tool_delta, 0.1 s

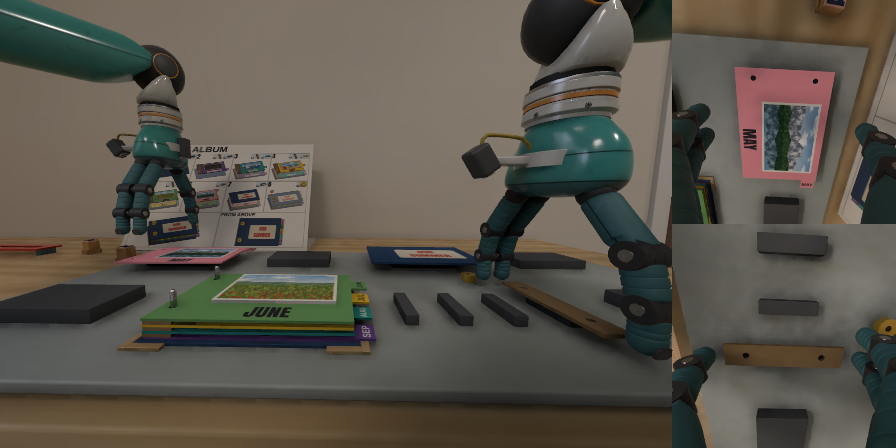R 195 83 216, 0 100 2, -7 -2 100, 122, tips 0 -70 146, 12 69 147, -12 69 147. L -284 34 403, -1 100 0, 1 0 100, 126, tips 0 73 145, 12 -71 147, -12 -71 147. Base. Head 1 6. Camera 117, 0 10 99, 100 0 0

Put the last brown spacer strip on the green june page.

R500500508500500500501t500500500i500499500m500500500 L500500500500500500499t500500500i500500500m500500500 B500500500 E501500
